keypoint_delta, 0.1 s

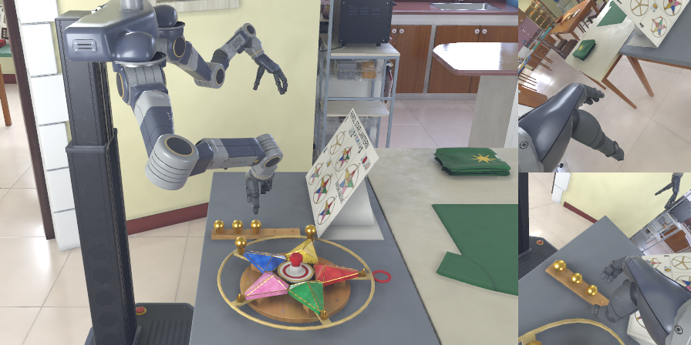R -9 748 1386, 0 100 0, -14 0 99, 50, tips 15 14 125, 24 80 126, 6 79 125, -10 41 64, -22 39 58. L 43 651 2171, -1 100 0, -91 0 42, 96, tips 15 12 123, 21 -106 124, 4 -106 125, -13 -107 122, -28 -104 102. Base. Camera 1650, 0 43 91, 100 -1 0

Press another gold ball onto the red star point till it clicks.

R505511522509501506493500494t500500500i500499500m499499500r500500502l501500501 L500500501500501499500501499 B500500500
